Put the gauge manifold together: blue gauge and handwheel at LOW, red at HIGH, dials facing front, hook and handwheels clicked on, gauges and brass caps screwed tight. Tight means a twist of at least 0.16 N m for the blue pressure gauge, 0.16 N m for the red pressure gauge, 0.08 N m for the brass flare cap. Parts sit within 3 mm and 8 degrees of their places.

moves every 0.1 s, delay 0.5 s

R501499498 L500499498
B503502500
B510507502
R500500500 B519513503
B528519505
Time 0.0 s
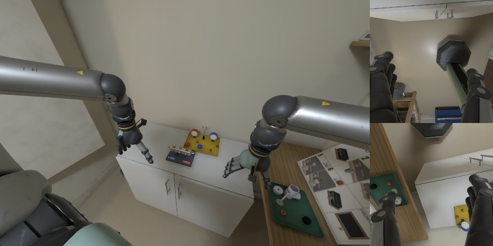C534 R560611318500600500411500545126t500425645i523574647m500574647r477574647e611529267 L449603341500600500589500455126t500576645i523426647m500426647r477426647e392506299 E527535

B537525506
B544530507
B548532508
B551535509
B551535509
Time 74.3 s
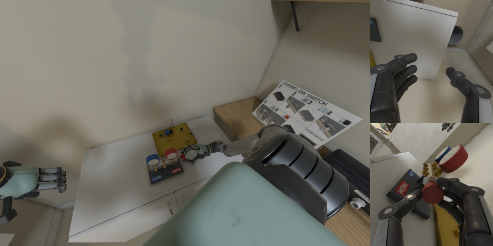C545 R501667344406496467482424562035t500476645i523518645m500529647r477518645e591598327 L389608283491598517412500452052t500536645i523466647m500466647r477466647e371523203 E460546

hold
R498499498
R496499497
R494499497
R494499497
R495500497
hold
Rt500511497i500498500m500481495r500498500
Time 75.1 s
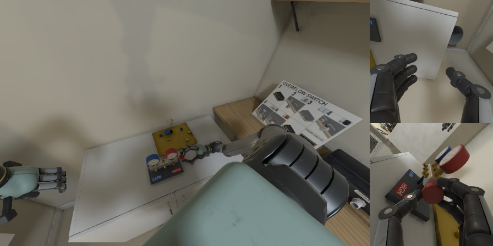C545 R500667343406496467482424562035t500476645i523518645m500529647r477518645e591598328 L389608283491598517412500452052t500536645i523466647m500466647r477466647e371523203 E460546

hold
Rt500511497
R499499498r500497499
R501499499
R501499500
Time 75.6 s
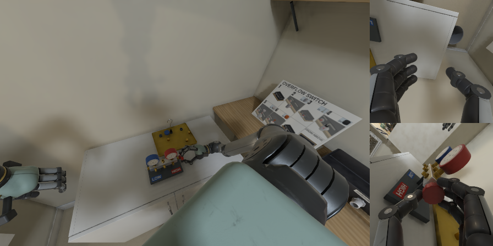C545 R498667343406496467482424562035t500477644i523518645m500529647r477518645e590598328 L388608283491598517412500452052t500536645i523466647m500466647r477466647e370523203 E460546

hold
hold
Rt500510497i500501500m500482495r500499500
Rt500501502i500508502m500491499r500505501
Rt500482506i500535506m500511504r500533506
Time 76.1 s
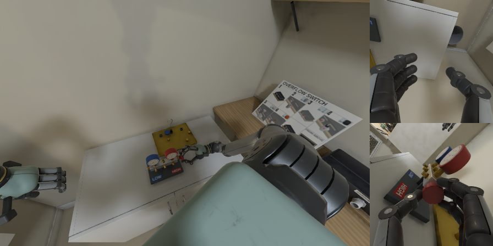C545 R499667343406496467481424562035t500476644i523518645m500529647r477518645e590598328 L389608283491598517412500452052t500536645i523466647m500466647r477466647e371523203 E460546

Rt500462504i500565497m500527503r500562498
Rt500457501i500572484m500543499r500569488
Rt500463496i500554479m500536496r500550483
Rt500476495
Ri500512491r500513491
Rt500493497r500510493
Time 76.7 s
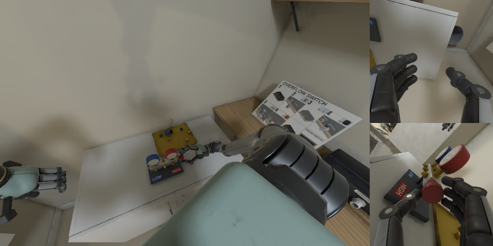C545 R499667344406496467481424562046t500469648i523536650m500533649r477534650e590598328 L389608283491598517412500452052t500536645i523466647m500466647r477466647e371523203 E460546

R501499500502500500500t500499498m500499499
R502495505512500495500t500504499m500495500
R504491512524499489500t500507499m500492500r500501499
R501488518532497487500t500509499m500490500
R496486519535494488500t500510500m500489500
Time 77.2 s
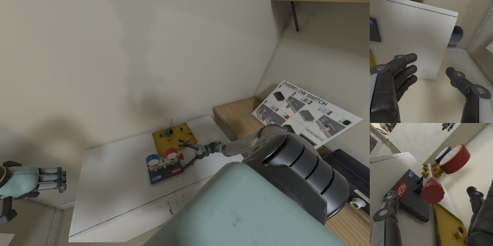C545 R499667343406496467482424562126t500426646i523602630m500573647r477597634e591598328 L389608283491598517412500452052t500536645i523466647m500466647r477466647e371523203 E460546

R491484521536491489500t500509500m500489500
R489482523537488488500t500508500m500489500
R487482525535486488500t500506500m500489500
R485481527534483488500t500506499m500489499
R484481529532481488500t500507500m500488495
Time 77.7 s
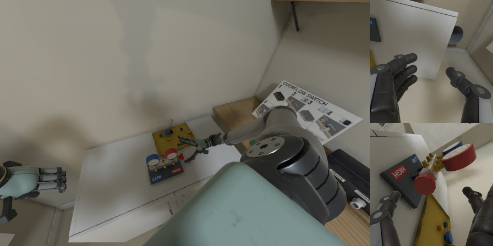C545 R499664349408522468468410530112t500434645i523603629m500563647r477601631e593581336 L389608283491598517412500452052t500536645i523466647m500466647r477466647e371523203 E460546

R483480531530479488500t500508500m500488491
R483481531528478487500t500509500m500489487
R483481532527476486500t500509498m500490488
R483482532525475486500t500509494m500490492
R482482534523473486500t500509491m500490496
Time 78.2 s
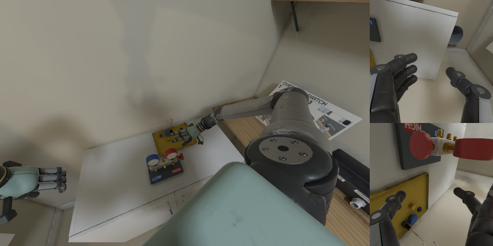C545 R493656364424560474452422460085t500444645i523603629m500547646r477601631e595564340 L389608283491598517412500452052t500536645i523466647m500466647r477466647e371523203 E460546

R483484533520472485500t500509489m500497499
R482485533518471484500t500510488m500496500
R483487532516471483500t500510491m500497500
R484490532514469483500t500509495m500497500
R486498527512469482500t500507499
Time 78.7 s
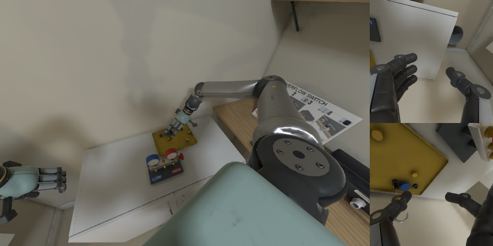C545 R485647382452586484469466411055t500456642i523603629m500529631r477601631e579558350 L389608283491598517412500452052t500536645i523466647m500466647r477466647e371523203 E460546

R488505520509472483500t500496504
R493504510506482489500t500504501r500502498
hold
R501501499
hold
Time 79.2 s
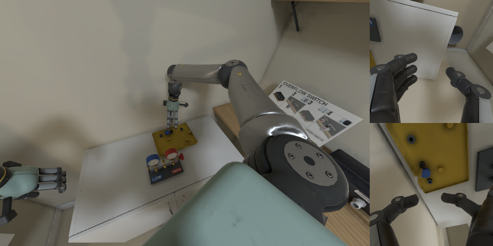C545 R478640401486599495520498402035t500471628i523603629m500523630r477601631e545548358 L389608282491598517412500452052t500536645i523466647m500466647r477466647e371523203 E460546

hold
R500500498
hold
R501510498
R501529497500501500500
